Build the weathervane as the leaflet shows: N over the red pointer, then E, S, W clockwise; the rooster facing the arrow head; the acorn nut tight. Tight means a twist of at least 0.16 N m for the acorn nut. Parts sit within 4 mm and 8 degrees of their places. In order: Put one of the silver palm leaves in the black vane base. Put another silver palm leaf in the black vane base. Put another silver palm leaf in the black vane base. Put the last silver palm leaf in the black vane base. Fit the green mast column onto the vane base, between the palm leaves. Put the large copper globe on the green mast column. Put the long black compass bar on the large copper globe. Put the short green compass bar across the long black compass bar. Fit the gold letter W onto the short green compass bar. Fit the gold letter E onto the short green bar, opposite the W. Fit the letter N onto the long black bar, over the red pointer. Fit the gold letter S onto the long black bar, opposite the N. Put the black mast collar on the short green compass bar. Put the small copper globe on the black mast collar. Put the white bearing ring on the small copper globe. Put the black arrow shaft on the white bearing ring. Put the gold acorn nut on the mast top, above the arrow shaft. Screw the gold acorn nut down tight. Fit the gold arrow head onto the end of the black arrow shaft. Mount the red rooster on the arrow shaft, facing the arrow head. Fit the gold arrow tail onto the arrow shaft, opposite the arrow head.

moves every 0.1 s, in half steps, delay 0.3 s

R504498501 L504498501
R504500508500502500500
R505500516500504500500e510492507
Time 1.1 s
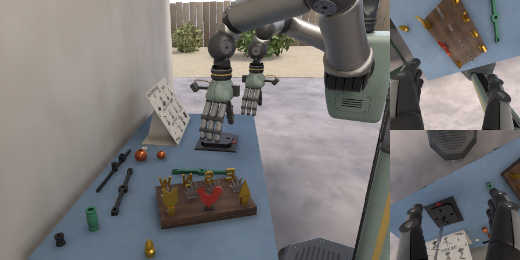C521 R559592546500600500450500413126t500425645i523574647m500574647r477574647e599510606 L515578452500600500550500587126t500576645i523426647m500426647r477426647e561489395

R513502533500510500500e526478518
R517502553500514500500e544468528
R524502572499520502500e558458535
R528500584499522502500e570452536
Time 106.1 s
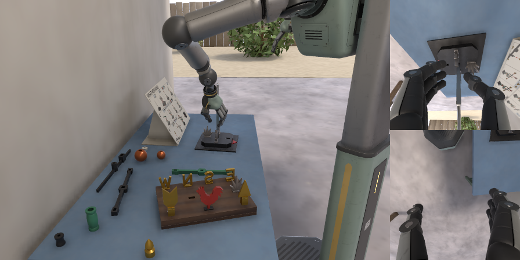C521 R621545649500600500401500516126t500425645i523574647m500574647r477574647e690459629 L519613566516593533410500543035t500527645i523474647m500474647r477475647e484510478

L499486416498520499500t500504500i500496500m500496500r500496500
L503492417498522499500t500501500i500499500m500499500r500499500
L505494416500524500500t500505500i500496500m500495500r500496500
L505494416500524500500t500501500i500499500m500499500r500499500
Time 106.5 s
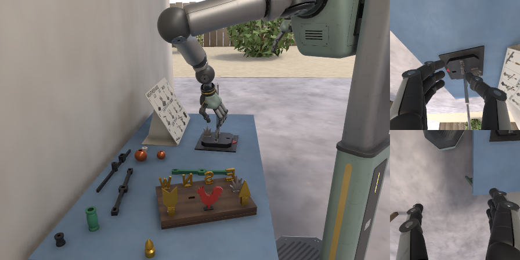C521 R621544649500600500401500516126t500425645i523574647m500574647r477574647e690459629 L517608549519594529416500555041t500530645i523472647m500472647r477472647e484505463

L508494414500522500500t500504500i500496500m500496500r500496500
L510494413500522500500t500501500i500499500m500499500r500499500
L510492413500524500500t500505500i500496500m500496500r500495500
L509492417500524500500t500501500i500499500m500499500r500499500
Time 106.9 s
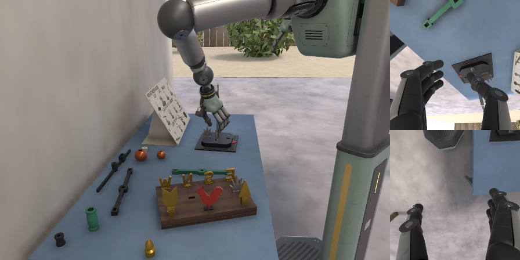C521 R621544649500600500401500516126t500425645i523574647m500574647r477574647e690459629 L518607531523594525427500568047t500533645i523469647m500469647r477469647e487501447

L509494417498524499500t500504500i500496500m500496500r500496500
L508496419498524499500t500501500i500499500m500499500r500499500
L509496417500522500500t500505500i500495500m500495500r500496500
L510496413500524500500t500502500i500499500m500499500r500499500
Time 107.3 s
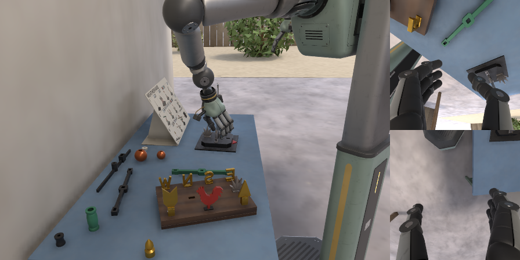C521 R621544649500600500401500517126t500425645i523574647m500574647r477574647e690459629 L520606512527594521441500580052t500535645i523466647m500466647r477466647e493496433

L510496415500524500500t500505500i500496500m500496500r500496500
L509496417500522500500t500502500i500499500m500499500r500499500
L509496423500520500500t500504500i500495500m500496500r500495500
L508494435500518500500t500501500i500498500m500499500r500498500e529486467
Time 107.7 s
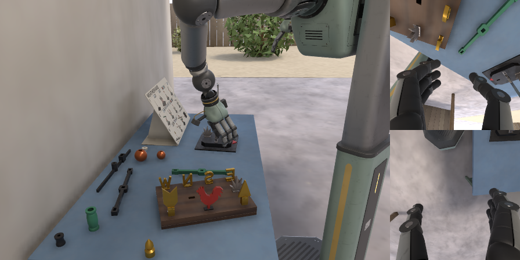C521 R621544649500600500401500516126t500425645i523574647m500574647r477574647e690459629 L522605494530594515456500590058t500538645i523463647m500463647r477463647e501491422

L507496452498514499500t500504500i500496500m500495500r500495500e522494475
L504498472498508499500t500507500i500493500m500493500r500493500
L504500487t500510500i500490500m500490500r500490500
Lt500512500i500489500m500489500r500489500
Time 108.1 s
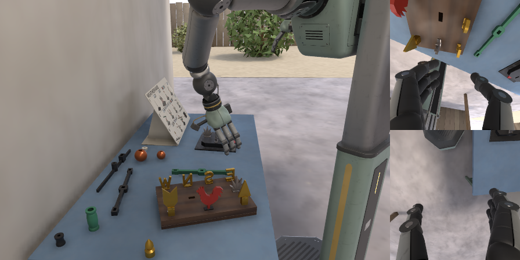C521 R621544649500600500401500517126t500425645i523574647m500574647r477574647e690459629 L523604478532594511469500595063t500541645i523460647m500461647r477460647e508488414

Lt500512500i500489500m500488500r500489500
L501498498t500513500i500489500m500488500r500489500
Lt500513500i500488500m500489500r500489500
Lt500512500i500489499m500490500r500489500
